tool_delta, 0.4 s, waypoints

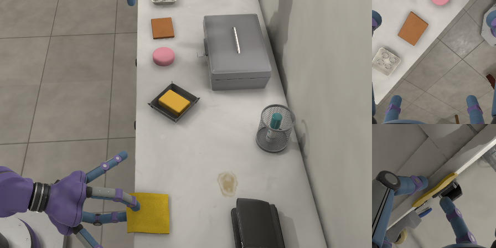R -134 842 381, 88 47 5, 47 -88 3, 35, tips 0 -27 179, 146 0 157, 0 28 179, -146 0 158. L -141 627 978, 0 100 0, -2 0 -100, 195, tips 0 110 179, 110 0 179, 0 -110 179, -110 0 179. Camera 1650, 0 80 60, 100 0 0

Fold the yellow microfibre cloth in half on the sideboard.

R500500503500500500484t500510500i500500500m500492500r500500500 L500500500
